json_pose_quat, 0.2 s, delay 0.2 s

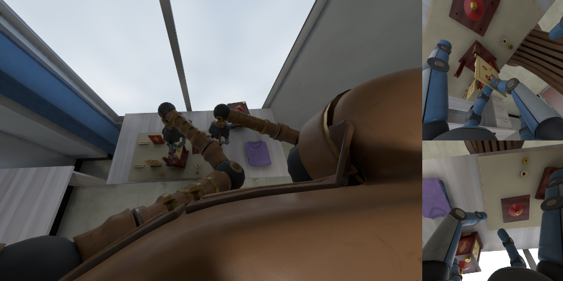R 469 -220 1010, 0 0 -100, 93 37 0, 42, tips 0 -31 179, 142 0 161, 0 31 179, -146 0 158. L 502 47 1033, -19 8 -98, -49 -87 2, 0, tips 0 7 179, 121 0 175, 0 -10 179, -121 0 175. Camera 94 -26 1846, 41 -15 -90, -35 -94 0
{"right": {"position": [0.469, -0.220, 1.010], "rotation": [0.001, -0.561, -0.828, -0.001], "gripper": 0.042, "thumb": [0.000, -0.031, 0.179], "index": [0.142, 0.000, 0.161], "middle": [0.000, 0.031, 0.179], "ring": [-0.146, 0.000, 0.158]}, "left": {"position": [0.502, 0.047, 1.033], "rotation": [0.016, -0.963, 0.251, 0.102], "gripper": 0.000, "thumb": [0.000, 0.007, 0.179], "index": [0.121, 0.000, 0.175], "middle": [0.000, -0.010, 0.179], "ring": [-0.121, 0.000, 0.175]}}

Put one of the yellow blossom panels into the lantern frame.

{"right": {"thumb": [0.000, -0.030, 0.178], "index": [0.145, 0.000, 0.158], "middle": [0.000, 0.030, 0.178]}, "left": {"position": [0.502, 0.047, 1.023], "thumb": [0.000, -0.007, 0.170], "index": [0.121, 0.000, 0.176], "middle": [0.000, 0.012, 0.164], "ring": [-0.121, 0.000, 0.176]}}
